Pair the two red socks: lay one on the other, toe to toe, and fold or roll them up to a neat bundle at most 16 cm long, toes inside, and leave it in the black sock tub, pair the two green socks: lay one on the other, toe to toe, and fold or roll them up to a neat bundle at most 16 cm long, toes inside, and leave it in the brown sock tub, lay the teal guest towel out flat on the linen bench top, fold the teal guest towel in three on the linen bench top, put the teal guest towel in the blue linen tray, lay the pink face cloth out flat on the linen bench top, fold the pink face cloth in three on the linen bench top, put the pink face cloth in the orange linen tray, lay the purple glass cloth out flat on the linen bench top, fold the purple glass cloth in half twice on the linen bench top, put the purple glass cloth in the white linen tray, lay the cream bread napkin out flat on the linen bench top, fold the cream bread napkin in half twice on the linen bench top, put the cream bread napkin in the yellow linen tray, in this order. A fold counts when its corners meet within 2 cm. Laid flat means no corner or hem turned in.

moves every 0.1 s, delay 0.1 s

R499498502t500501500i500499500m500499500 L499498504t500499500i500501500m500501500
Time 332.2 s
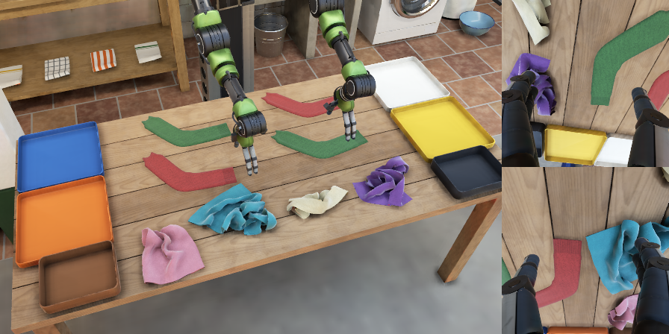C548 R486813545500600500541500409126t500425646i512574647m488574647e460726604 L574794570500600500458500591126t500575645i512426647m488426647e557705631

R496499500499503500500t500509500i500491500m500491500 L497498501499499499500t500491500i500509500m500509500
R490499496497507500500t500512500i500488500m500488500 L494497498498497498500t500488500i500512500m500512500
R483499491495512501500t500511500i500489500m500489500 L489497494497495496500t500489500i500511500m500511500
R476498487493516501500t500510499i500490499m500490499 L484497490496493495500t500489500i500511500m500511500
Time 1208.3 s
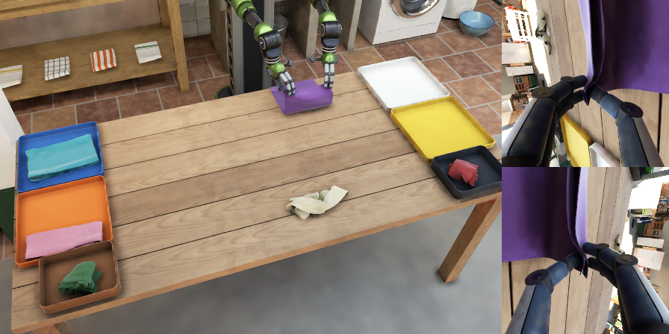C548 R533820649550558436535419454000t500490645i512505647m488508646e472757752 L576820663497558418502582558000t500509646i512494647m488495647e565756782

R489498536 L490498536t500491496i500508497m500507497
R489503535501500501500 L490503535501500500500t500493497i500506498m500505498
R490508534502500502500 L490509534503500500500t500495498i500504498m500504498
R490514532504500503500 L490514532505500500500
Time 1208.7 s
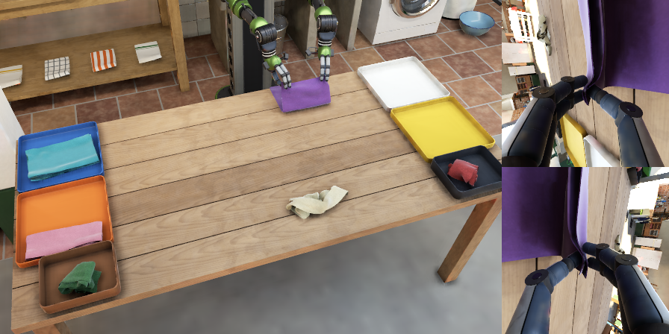C548 R530819660550557435535418455000t500490645i512505647m488508646e467762764 L573820674497557418502582557000t500509646i512495647m488495647e562762795

R491518531504500503500 L490517530506500499500
R491519530505500504500 L491518529506500499500
R491520531505500504500 L491519529506500500500
R491518529505500504500 L491518528506500500500
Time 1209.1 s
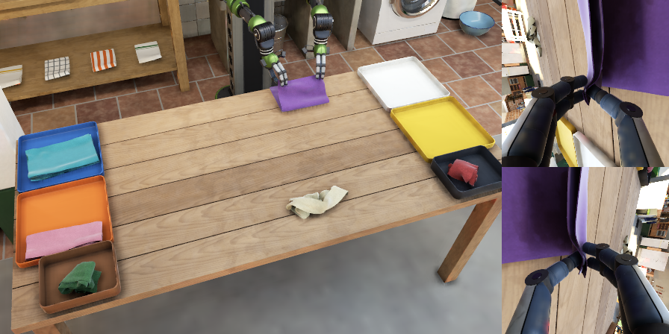C548 R526825670548562438538421451000t500490645i512505647m488508646e464764771 L569825684497562422502579562000t500509646i512494647m488495647e561764802

R492517526505500503500 L492518526506500500500
R494514521504500503500 L493515521505500500500
R496512516503500502500 L495512516504500500500
R498507510 L497507510
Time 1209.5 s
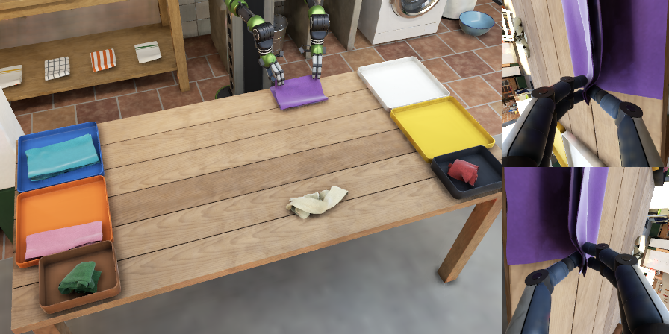C548 R524831679545567441541426447000t500490645i512505647m488508646e462765775 L567831692497567426502575567000t500509646i512494647m488495647e560765806

hold
hold
hold
hold
L500500501
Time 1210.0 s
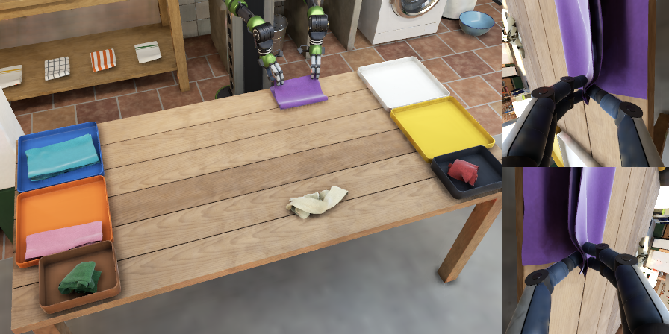C548 R523833681545568442541427446000t500490645i512505647m488508646e461765776 L566833694497568427502573568000t500509646i512494647m488495647e560765808

R499500501
R500500500
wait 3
R499502504500500501500 L499502504
R497506507501500501500 L498505507501500500500
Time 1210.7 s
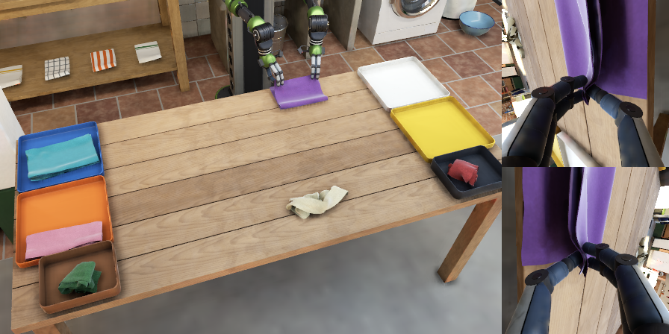C548 R523833681545568442541427446000t500490645i512505647m488508646e462765776 L566833694497568427502573568000t500509646i512494647m488495647e560765807

R496510511502500502500 L496508512502500499500
R495513514503500502500 L495511515503500499500
R495514516503500502500 L495513517504500500500
R495514517503500502500 L495514517504500500500
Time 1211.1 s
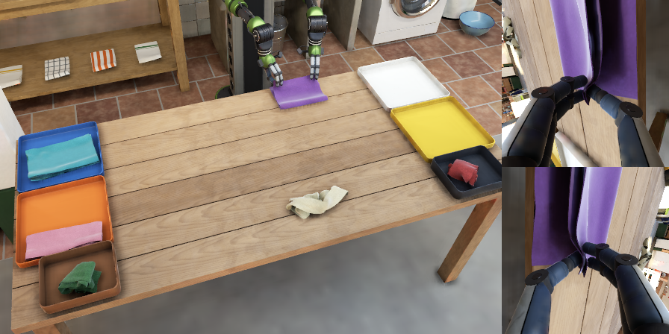C548 R522836683543570443543429445000t500490645i512505647m488508646e461765777 L565836697498570428503572570000t500509646i512494647m488495647e559765809

R496511515503500502500 L495512515504500500500
R497508512 L496508512
L498504507502500500500
L499502504
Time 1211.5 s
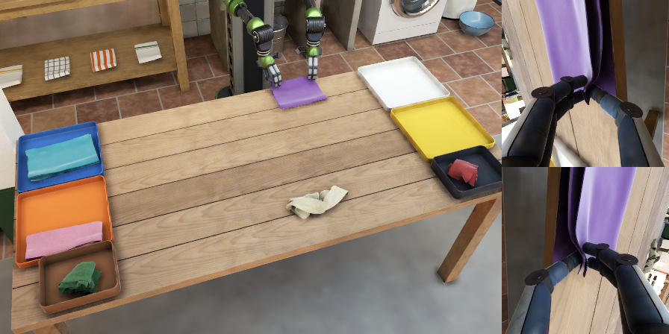C548 R521840688542573446544431442000t500490645i512505647m488508646e460765779 L564840702497573431503569572000t500509646i512494647m488495647e559765811

hold
hold
R500500501
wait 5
L500500500
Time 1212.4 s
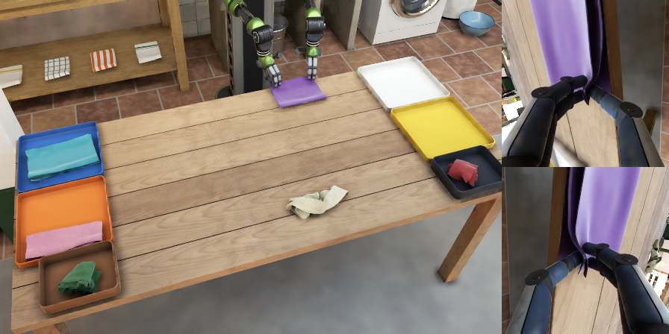C548 R521840689542573446544432442000t500490645i512505647m488508646e460765779 L563840703497573432503568573000t500509646i512494647m488495647e559765811

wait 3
R500499500 L500498500
R500498499t500502499i500499498m500500499 L500497499t500499499i500500499m500499499
Rt500495500i500508499m500506500 Lt500506500i500492500m500492500
Rt500490501i500514500m500510501 Lt500511500i500488500m500487500
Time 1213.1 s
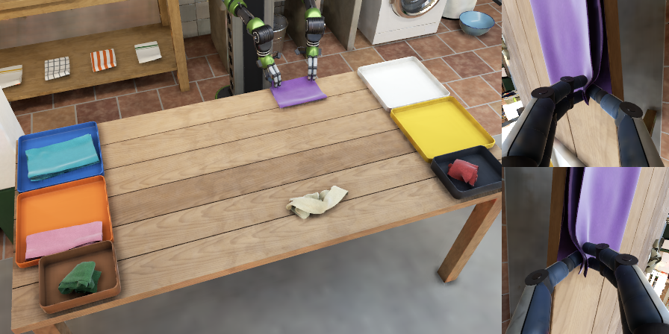C548 R521840689542573446544432442000t500490645i512505647m488508646e460765779 L563840702497573432503568573000t500509646i512494647m488495647e559765811

Rt500489501i500514500m500510501 Lt500511500i500488500m500488500
Rt500493501i500509501 Lm500492500
Rt500498500
Ri500501500
